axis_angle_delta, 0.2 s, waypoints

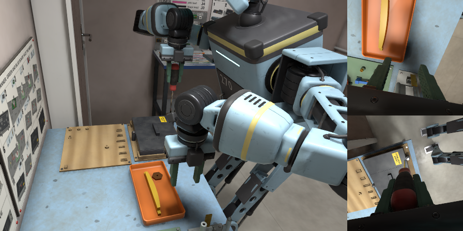R 311 -83 1064, 0 1 -100, -100 9 0, 29. L 394 318 958, 0 -1 -100, -100 1 0, 50. Base. Camera 599 758 1399, -30 -82 -48, -95 29 9

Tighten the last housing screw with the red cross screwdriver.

right position: 0.0 0.0 0.0; gripper: 0.0
left position: 0.0 0.0 0.0; rotation: 0.48 -0.21 -0.85 0.3
